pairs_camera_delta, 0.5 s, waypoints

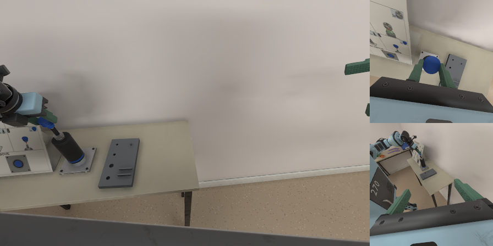R 308 -63 296, -86 7 50, 31 -71 63, 110. L -421 -9 515, -7 32 94, 98 -13 12, 39. Base. Head 4 46. Camera 603, 0 -70 -72

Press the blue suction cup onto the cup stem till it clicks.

R: position x=+0 y=+0 z=+0 | L: position x=+0 y=+9 z=+9 grip=-10 | base forward=+0 left=+0 turn_left=+0.0
